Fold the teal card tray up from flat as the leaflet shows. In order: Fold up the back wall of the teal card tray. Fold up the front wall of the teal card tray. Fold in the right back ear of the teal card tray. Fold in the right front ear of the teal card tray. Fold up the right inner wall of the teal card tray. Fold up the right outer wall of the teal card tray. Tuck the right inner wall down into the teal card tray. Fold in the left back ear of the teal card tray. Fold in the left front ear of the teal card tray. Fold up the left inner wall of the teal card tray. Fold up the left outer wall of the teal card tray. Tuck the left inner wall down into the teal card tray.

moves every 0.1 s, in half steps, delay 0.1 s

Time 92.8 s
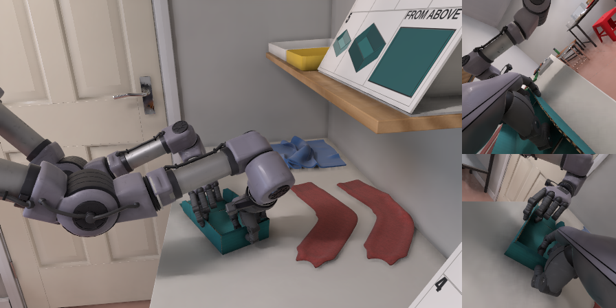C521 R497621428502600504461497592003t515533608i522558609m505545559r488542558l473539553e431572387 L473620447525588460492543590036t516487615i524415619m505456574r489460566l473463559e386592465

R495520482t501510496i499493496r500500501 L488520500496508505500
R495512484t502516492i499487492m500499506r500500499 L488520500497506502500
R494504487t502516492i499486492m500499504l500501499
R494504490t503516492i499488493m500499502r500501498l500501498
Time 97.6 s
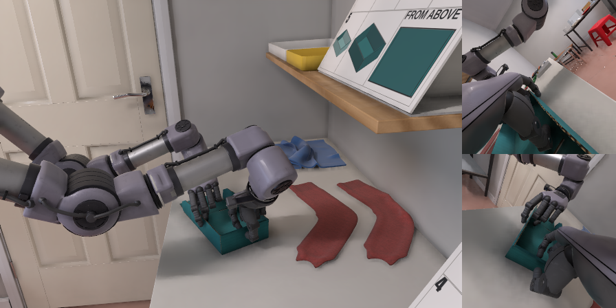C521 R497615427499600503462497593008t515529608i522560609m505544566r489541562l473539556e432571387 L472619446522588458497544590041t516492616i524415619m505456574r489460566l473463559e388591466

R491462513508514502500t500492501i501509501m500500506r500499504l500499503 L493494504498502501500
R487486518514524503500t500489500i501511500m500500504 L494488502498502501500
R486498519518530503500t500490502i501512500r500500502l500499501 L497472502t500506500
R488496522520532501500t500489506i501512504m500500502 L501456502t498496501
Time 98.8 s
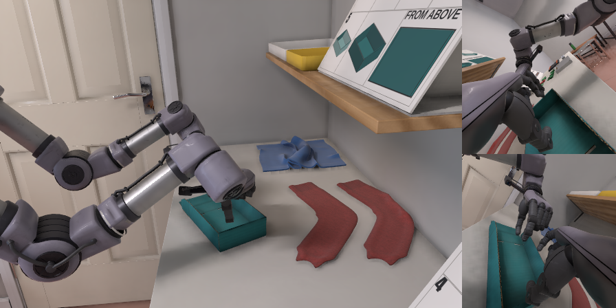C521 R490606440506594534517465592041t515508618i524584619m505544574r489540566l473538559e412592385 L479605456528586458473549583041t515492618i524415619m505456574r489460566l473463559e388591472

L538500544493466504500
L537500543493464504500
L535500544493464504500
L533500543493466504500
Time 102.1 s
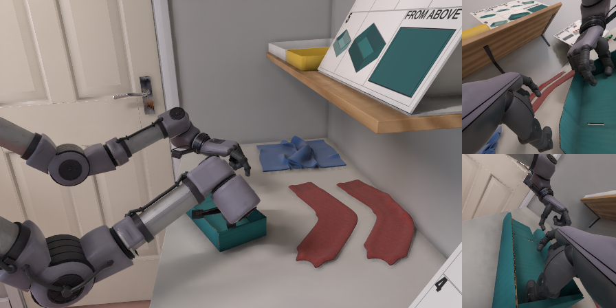C521 R490620445500593536499464593039t517510617i524584619m505544574r489540566l473538559e420595373 L497610486547585476425553539041t515492618i524415619m505456574r489460566l473463559e388582467

R496532498 L487532480
Rt497497502 L474512467
Rt497496503 L471498462
Rt497495503 L472494456
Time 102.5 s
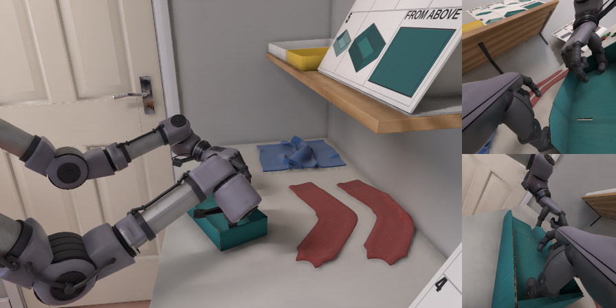C521 R491621445501594533500467594037t517512616i524584619m505544574r489540566l473538559e420595374 L493614480547585476425553539041t515492618i524415619m505456574r489460566l473463559e385588462

Rt496494503 L482494450
Rt496492503 L497492443t500499500
Rt495491504 L517496437
L529500438
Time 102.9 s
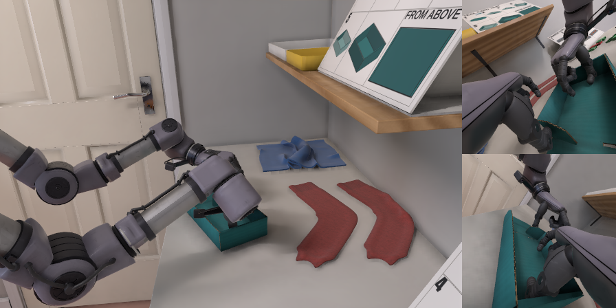C521 R490621445500594533500467594036t517513616i524584619m505544574r489540566l473538559e421595374 L493612469547585476424553538041t515492618i524415619m505456574r489460566l473463559e383592452

Rt495490503 L530504450
Rt494489503 L522504472
Rt494487502 L510504489
L497502499500502500500
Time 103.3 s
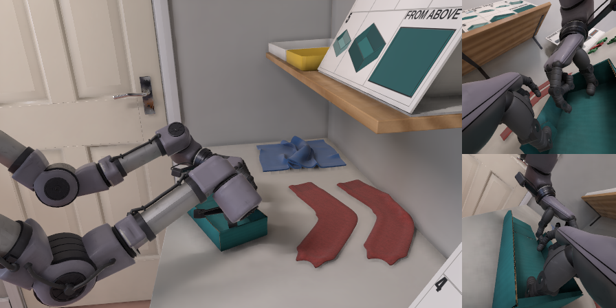C521 R490621445500594534500466594036t517513617i524584619m505544574r489540566l473538559e420595373 L498613462547585476424553539041t515492618i524415619m505456574r489460566l473463559e387590447

Rt493487502 L467498519500514500500t501500501
Rt493486502 L441492541500528500500
Rt493485501 L422492557500538500500t500501500
Rt493485501 L419490559500538500500t500500499
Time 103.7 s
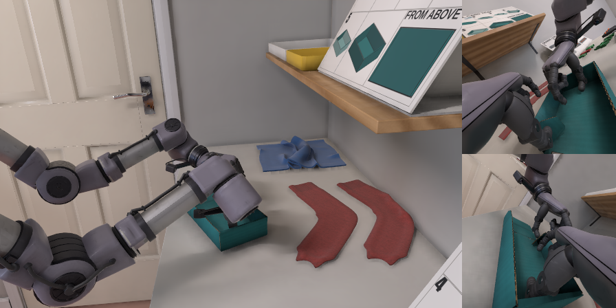C521 R490620445500594534500466594037t516512617i524584619m505544574r489540566l473538559e420595373 L488612468543585469432553551041t516492619i524415619m505456574r489460566l473463559e383590457

Rt493485501 L429496545498532501500
L438502530498526501500
Rt493487501 L445506518498522501500
Rt493486501 L446504516500520500500
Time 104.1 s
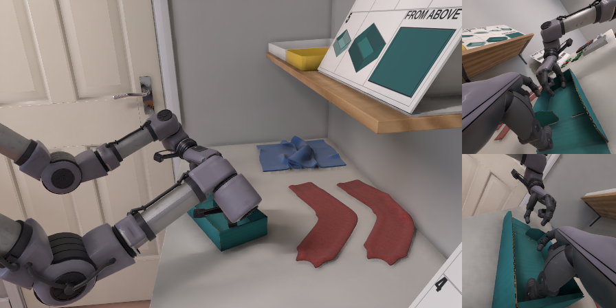C521 R490620445500594534500466594038t516511616i524584619m505544574r489540566l473538559e420595373 L475612475536585461443553563041t516492618i524415619m505456574r489460566l473463559e378590468

L443504503500518500500
Rt493486501 L440506491499516503500
L439508482499516503500
Rt493487500 L441506478498514501500
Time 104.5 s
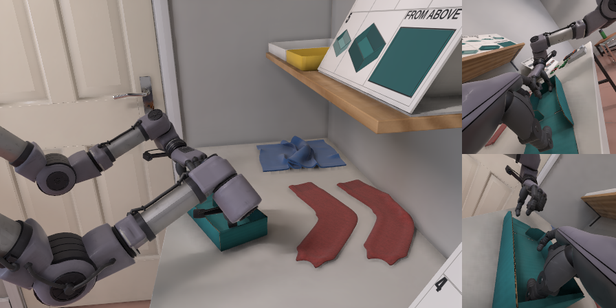C521 R490621445500594534500466594038t515511616i524584619m505544574r489540566l473538559e420595373 L463613474531585457451552569041t516492618i524415619m505456574r489460566l473463559e371594470

L434504464
L431504444498504501500
Rt494488501 L465506434
L510506441
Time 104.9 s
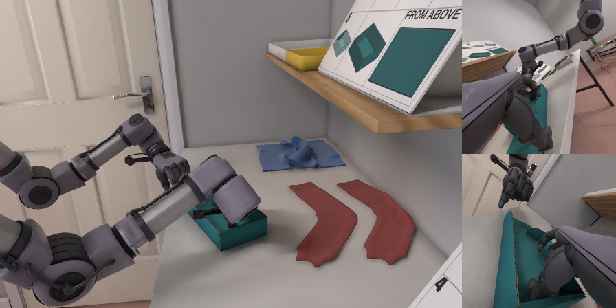C521 R490621445500594534500466594038t514511614i524584619m505544574r489540566l473538559e420595373 L451614465529585456453553571041t516492618i524415619m505456574r489460566l473463559e361601464

L539504468
L544502491
Rt495487501 L545500504
L550496501
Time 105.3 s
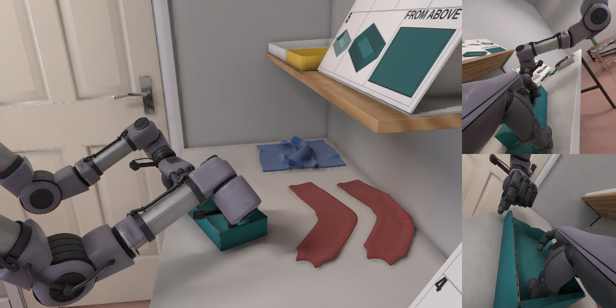C521 R490621445500594534500466594038t515511614i524584619m505544574r489540566l473538559e420595373 L460614461529585455453553571041t516492618i524415619m505456574r489460566l473463559e370599460

L547492489
Rt496488502 L545490474
Rt496488502 L540494455
L535500444t499499500
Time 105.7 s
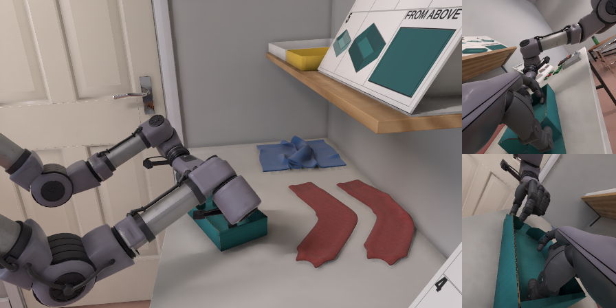C521 R490621445500594535500465594039t515510614i524584619m505544574r489540566l473538559e420595373 L469613456529585455453553571042t516493618i524415619m505456574r489460566l473463559e378594457

L523504447
L510506460t499499501
L500506478
L497502499
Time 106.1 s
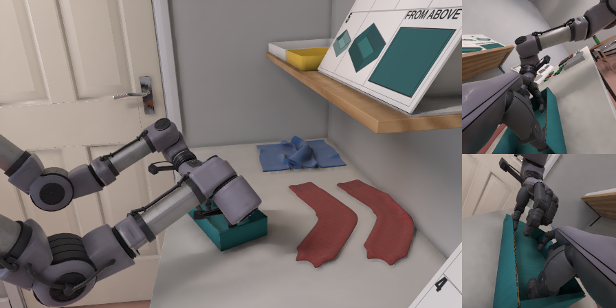C521 R490621445500594535500465594038t516510614i524584619m505544574r489540566l473538559e420595373 L473613448529585456453553571041t514492618i524415619m505456574r489460566l473463559e381594450

L493496533t501499500
L487492568t502499500
L484490593500496500500t502500499
L483492596500490500500
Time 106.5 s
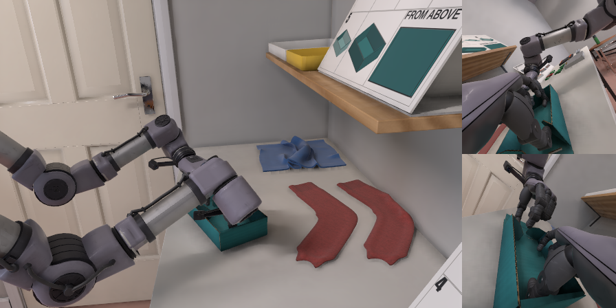C521 R490621445500594535500465594038t516510614i524584619m505544574r489540566l473538559e420595373 L471612460529585456453553571040t515491618i524415619m505456574r489460566l473463559e380593460

L487500584503484501500t500501500
L489508569505480504500
L489510557506476506500
L486508556508474505500
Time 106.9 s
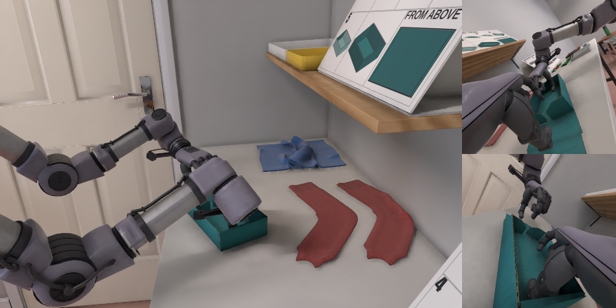C521 R490621445500594535500465594038t516510614i524584619m505544574r489540566l473538559e420595373 L469612476533587463442550565041t515492618i524415619m505456574r489460566l473463559e375592469

L487512551508474502500
L493514545512474500500
L496514538516474499500
L496514534516474499500
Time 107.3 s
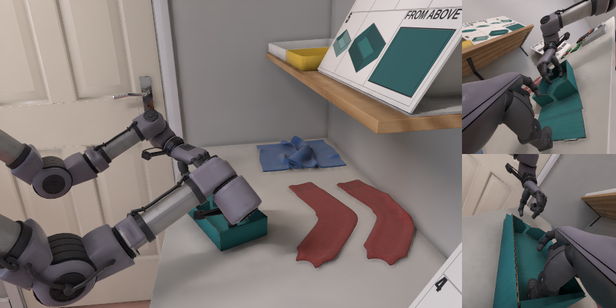C521 R490621445500594535500465594038t516510614i524584619m505544574r489540566l473538559e420595373 L468615487538589476431544557041t515492618i524415619m505456574r489460566l473463559e369595469

L494520520510484501500
Rt496488502 L497524507
L499518498
L499508498
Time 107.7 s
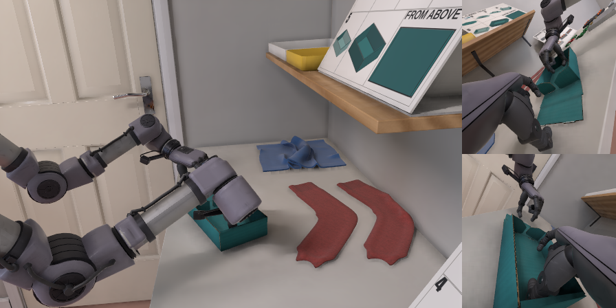C521 R490621445500594535500465594038t516510614i524584619m505544574r489540566l473538559e420595373 L468618490539590483427542554041t515492618i524415619m505456574r489460566l473463559e368597468

hold
hold
L500506496
L502512492
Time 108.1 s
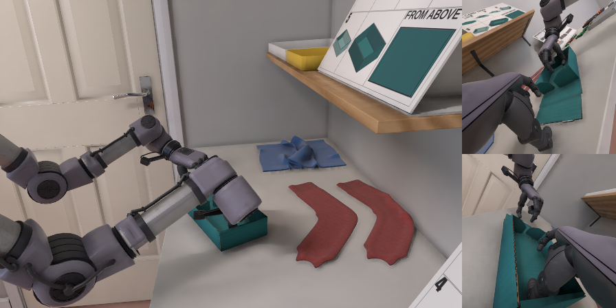C521 R490621445500594535500465594038t516510614i524584619m505544574r489540566l473538559e420595373 L468619490539590483427542554041t515492618i524415619m505456574r489460566l473463559e368597468

L503512486
L504508481
L505506478
L506506477
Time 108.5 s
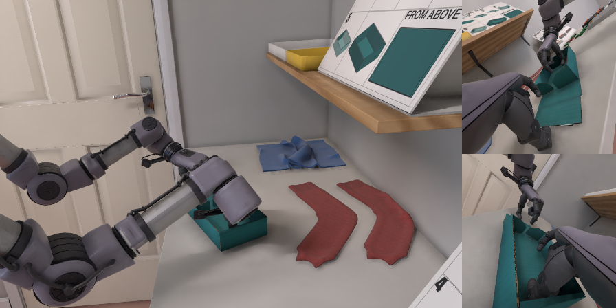C521 R490621445500594535500465594039t516510614i524584619m505544574r489540566l473538559e420595373 L470620487539590483427542554040t514491618i524415619m505456574r489460566l473463559e369597465

Rt496488502 L508506478
L506504480t502501500
L506504480
R496524493
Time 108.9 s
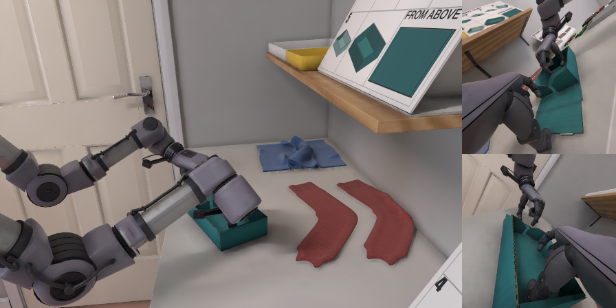C521 R490621446500594535500465594040t515509614i524584619m505544574r489540566l473538559e420595373 L471619485539591484426541554044t512495618i524415619m505456574r489460566l473463559e370597463

Lt504497500
Rt498489502 Lt505497500
Lt505496499
Rt500490502 Lt506496499
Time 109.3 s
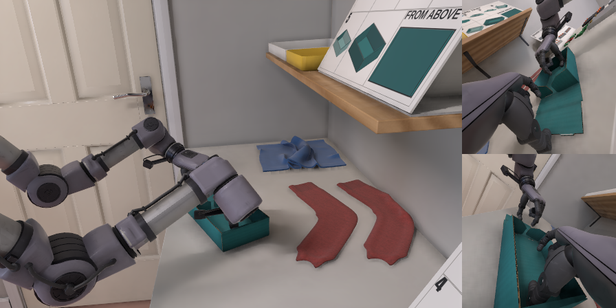C521 R491621445500594534499466594041t513508613i524584619m505544574r489540566l473538559e421595373 L471619485539591484427541554043t513494618i524415619m505456574r489460566l473463559e370597463

L498504489t506496499
Rt501490502 L498502489t506496499
L497498492t506495499
L497494492497498499500
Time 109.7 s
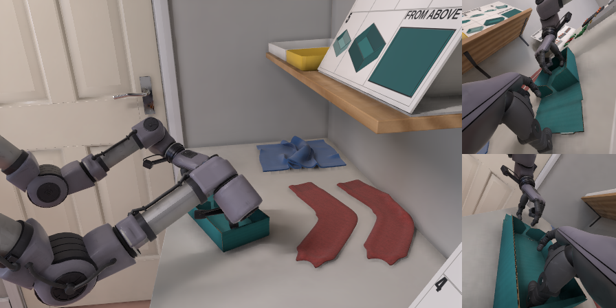C521 R491621445501594534499466594042t514507613i524584619m505544574r489540566l473538559e421595373 L471619485539591484427541554042t515493618i524415619m505456574r489460566l473463559e370597463

Rt502490502 L497492492
L498490489496502498500
L499484487495504496500t504496499
L500478481492510495500
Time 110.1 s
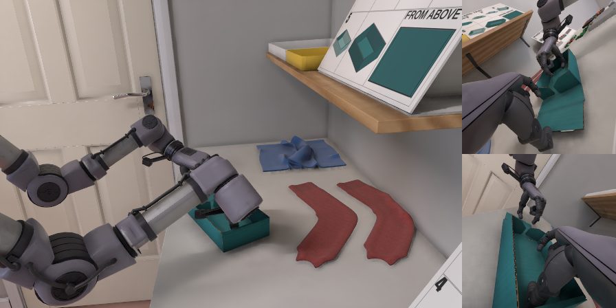C521 R491621445501594534499466594043t514506613i524584619m505544574r489540566l473538559e421595373 L471616485540590483428542555041t516492618i524415619m505456574r489460566l473463559e370597464

Rt502491502 L502476473490516495500
L506478468485522495500t503496499
Rt503491503 L510482460481524496500
L514492455480524499500
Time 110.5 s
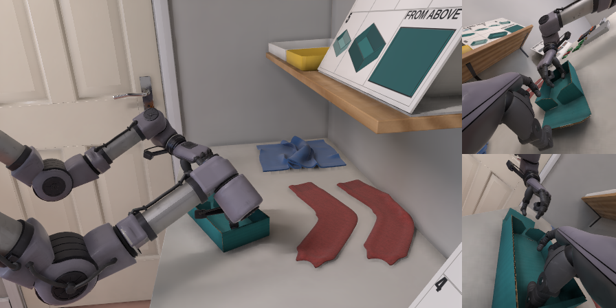C521 R491621445501594534499466594043t514506613i524584619m505544574r489540566l473538559e421595373 L472610480539587471437549561038t516489617i524415619m505456574r489460566l473463559e374594467

L515502453484524501500t502500501
L513510454491518501500
L512514459496512500500t500502501
L512522464498506501500t499501501
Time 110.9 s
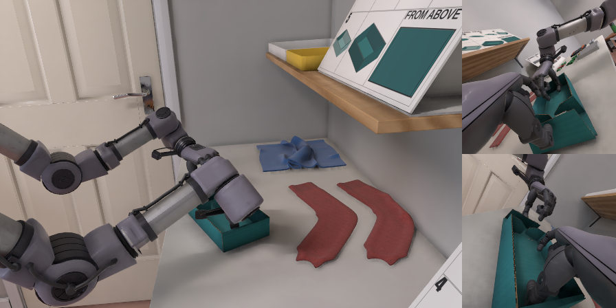C521 R491621445501594534499466594041t516508614i524584619m505544574r489540566l473538559e421595373 L476611471534585460446553565039t518490618i524415619m505456574r489460566l473463559e380590466

L509524470t499501501
L505526478
L500528486500500500500t499500500
L497518492t499500500
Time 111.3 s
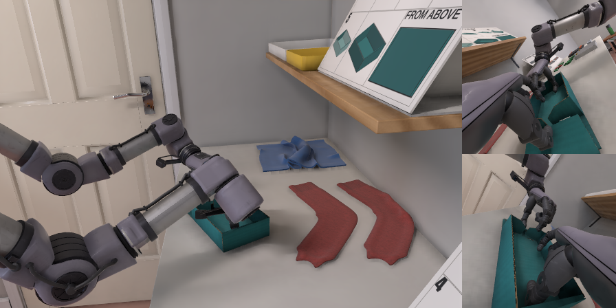C521 R491621445501594534499466594041t515508614i524584619m505544574r489540566l473538559e421595373 L478616466533585459446553566040t517491619i524415619m505456574r489460566l473463559e382590463

L494504499499500498500
L488480510495502496500t499501500
L479460523491504494500t499501500
L472450542t499501500
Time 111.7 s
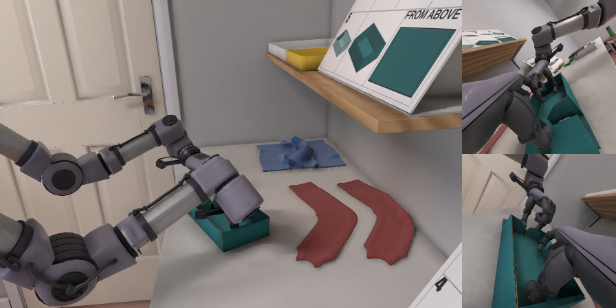C521 R491621445501594534499466594041t516508614i524584619m505544574r489540566l473538559e421595373 L477612468535583456448556565041t516492618i524415619m505456574r489460566l473463559e381590465

L467458552
L466492550
L469526544497500499500
L477552524493504497500
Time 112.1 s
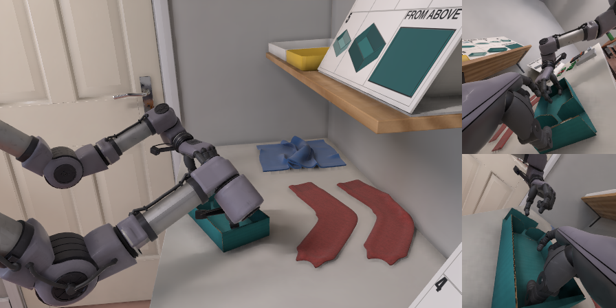C521 R491621445501594534499466594041t515508614i524584619m505544574r489540566l473538559e421595373 L471609478536582455449557564041t515492618i524415619m505456574r489460566l473463559e377589474

L489556505491506494500
L500546488494506494500
L505530482
L506514480
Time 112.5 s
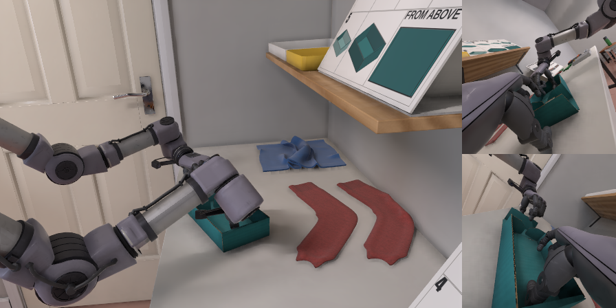C521 R491621445501594534499466594041t515508614i524584619m505544574r489540566l473538559e421595373 L471618477537579450454562564041t515492618i524415619m505456574r489460566l473463559e378587475

L504506481
Rt501490502 L503504479t500501500
L504504481
L500504486
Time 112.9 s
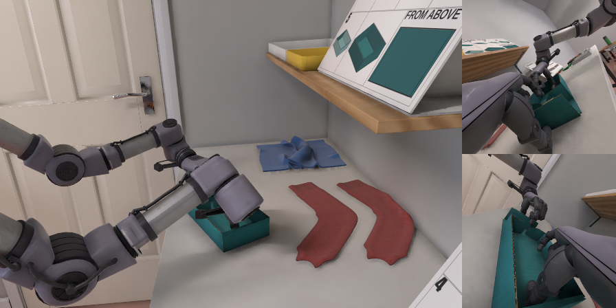C521 R491621445501594534499466594042t515507614i524584619m505544574r489540566l473538559e421595373 L473618474536579451454561564041t515492618i524415619m505456574r489460566l473463559e379587472

hold
hold
L501500494498502501500t501499500
L503492498497504499500
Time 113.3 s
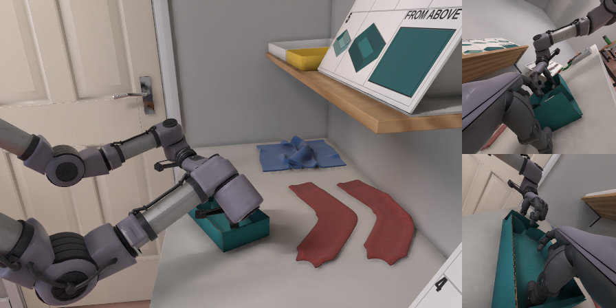C521 R491621445501594534499466594042t515507614i524584619m505544574r489540566l473538559e421595373 L474618474536580451453561564042t515493618i524415619m505456574r489460566l473463559e380587472

Rt502490502 L505486497
L503482493
L501482490t499497499
L502482489
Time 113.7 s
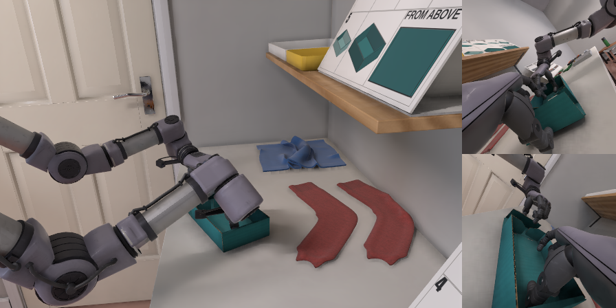C521 R491621445501594534499466594042t515507614i524584619m505544574r489540566l473538559e421595373 L474614474535579450454561565043t516494618i524415619m505456574r489460566l473463559e381586472

L503482486t499496499
L504482483t498496499
L504484481
Rt503490502 L506484480
